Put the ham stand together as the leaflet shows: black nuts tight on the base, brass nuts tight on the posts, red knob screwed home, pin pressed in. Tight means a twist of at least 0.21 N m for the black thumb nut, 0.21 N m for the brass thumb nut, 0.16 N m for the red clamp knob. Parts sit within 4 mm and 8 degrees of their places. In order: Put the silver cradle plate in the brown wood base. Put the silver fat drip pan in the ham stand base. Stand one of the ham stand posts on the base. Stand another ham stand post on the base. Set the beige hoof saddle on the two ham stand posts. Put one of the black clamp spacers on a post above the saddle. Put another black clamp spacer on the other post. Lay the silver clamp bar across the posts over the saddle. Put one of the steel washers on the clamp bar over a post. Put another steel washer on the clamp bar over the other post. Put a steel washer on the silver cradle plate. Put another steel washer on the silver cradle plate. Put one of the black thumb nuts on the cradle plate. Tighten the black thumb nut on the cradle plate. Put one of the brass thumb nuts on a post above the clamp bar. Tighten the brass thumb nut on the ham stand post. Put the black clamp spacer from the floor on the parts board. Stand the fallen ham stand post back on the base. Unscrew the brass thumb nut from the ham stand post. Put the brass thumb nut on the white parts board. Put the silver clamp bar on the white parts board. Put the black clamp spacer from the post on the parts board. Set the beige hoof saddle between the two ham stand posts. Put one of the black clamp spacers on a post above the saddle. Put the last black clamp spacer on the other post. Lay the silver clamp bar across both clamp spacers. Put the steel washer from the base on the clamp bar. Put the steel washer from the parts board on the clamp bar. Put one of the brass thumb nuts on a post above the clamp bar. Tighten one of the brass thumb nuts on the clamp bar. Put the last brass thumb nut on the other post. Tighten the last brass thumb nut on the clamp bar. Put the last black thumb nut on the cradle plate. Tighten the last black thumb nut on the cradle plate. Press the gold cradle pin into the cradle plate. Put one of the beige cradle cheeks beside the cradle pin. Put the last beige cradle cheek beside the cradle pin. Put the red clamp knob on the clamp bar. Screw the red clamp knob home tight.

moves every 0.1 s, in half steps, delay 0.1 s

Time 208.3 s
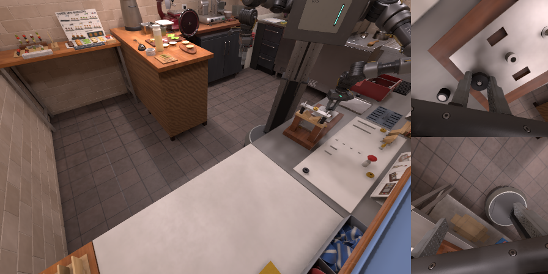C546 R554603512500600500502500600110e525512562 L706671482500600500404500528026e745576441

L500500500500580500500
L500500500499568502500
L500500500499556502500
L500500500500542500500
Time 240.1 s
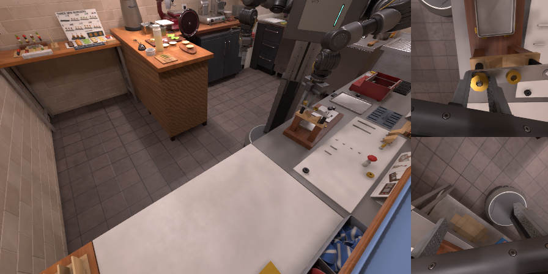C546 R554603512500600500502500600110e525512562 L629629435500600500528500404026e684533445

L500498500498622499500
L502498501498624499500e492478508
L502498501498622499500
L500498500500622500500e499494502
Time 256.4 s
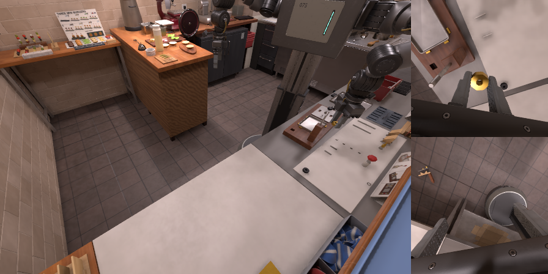C546 R517603499500600500524500597110e500512554 L649634396500600501500501400026e698533380

L521610448497508501500
L523610449499508502500e516578504
L522612446499508502500e512582507
L521608450499506502500
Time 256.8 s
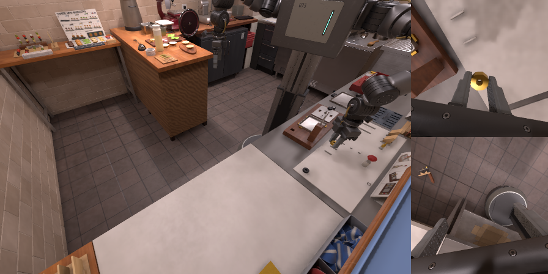C546 R517603500500600500524500597110e500512554 L653656386500600501495501400026e701547380

L518602456497506501500
L510580471
L503556486
L499528497
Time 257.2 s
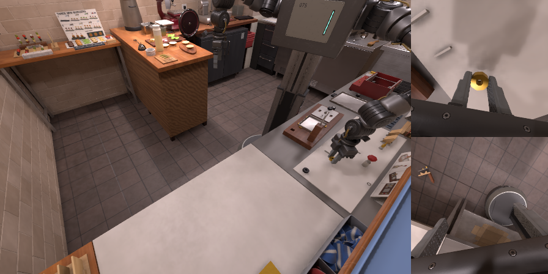C546 R517603499500600500524500597110e500512554 L657674378500600500492500400026e701560382

L499510502500500500500
hold
hold
hold
L500502500
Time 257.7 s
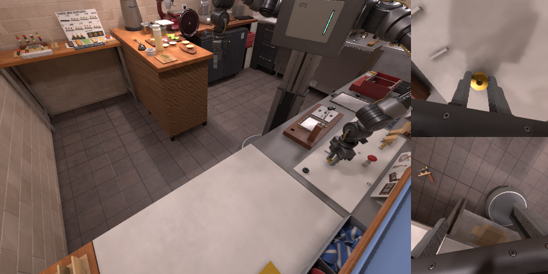C546 R517603499500600500524500597110e500512554 L657676378500600500491500400026e700562382

L500506500
L500510500
L500512500
L500510500
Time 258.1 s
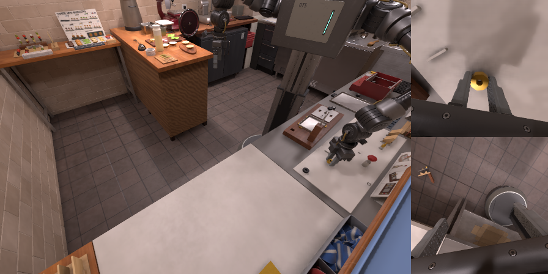C546 R517603499500600500524500597110e500512554 L657678378500600500492500400026e699563382

L500508500
L500508500
L500508500
hold
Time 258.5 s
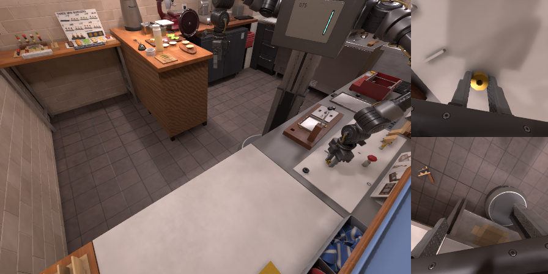C546 R517603499500600500524500597110e500512554 L657679378500600500492500400026e699565383

L500500500
hold
hold
hold
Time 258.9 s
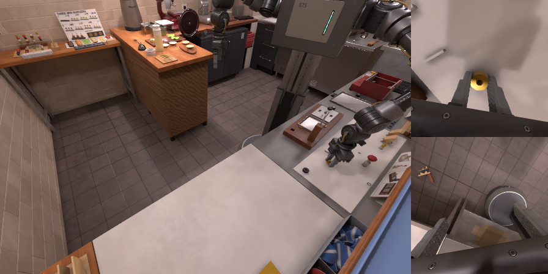C546 R517603499500600500524500597110e500512554 L657679378500600500491500400026e699565383

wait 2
L499500502500500500515
hold
L500500500
hold
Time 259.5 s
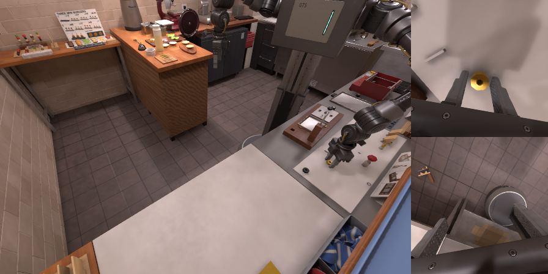C546 R517603499500600500524500597110e500512554 L657679378500600500492500400041e699565383

L500488500
L500470500
L499444502500502500500
L500422506500506500500
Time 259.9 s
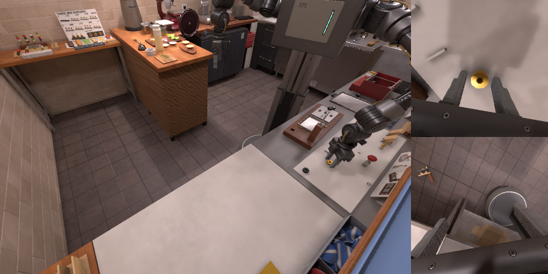C546 R517603499500600500524500597110e500512554 L657677378500600500491500400041e699563382

L497402512500510500500
L495388517500514500500e525430493
L494380519500518500500e518422494
L493378521501518498500
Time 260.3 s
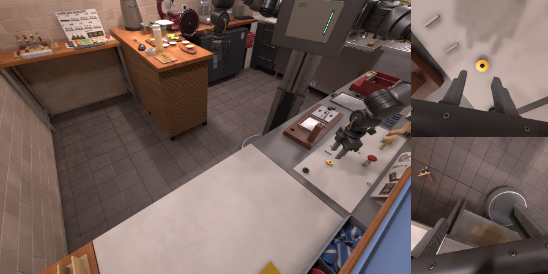C546 R517603499500600500524500597110e500512554 L656660380500600500486500401041e705552381

L493378521501518498500
L493376521501518498500
L493376521501520498500
L495376522503520499500e510422508
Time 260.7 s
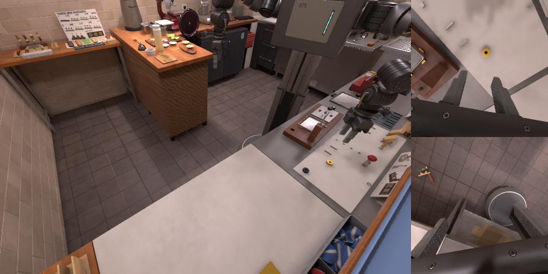C546 R517603499500600500524500597110e500512554 L655636384500600499474499404041e709538381

L493378521503518499500e504408512
L494384519500518500500e504406517
L495404517501516498500e501416518
L497438514501512498500e498442514
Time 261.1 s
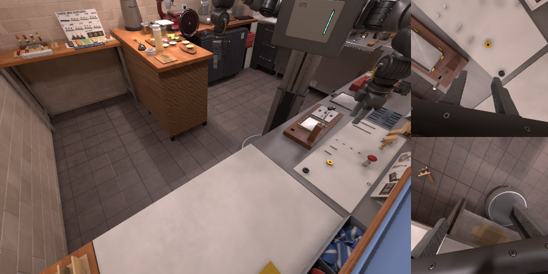C546 R517603499500600500524500597110e500512554 L654615388499600500463500407041e710522383

L497470507e494468508
hold
hold
hold
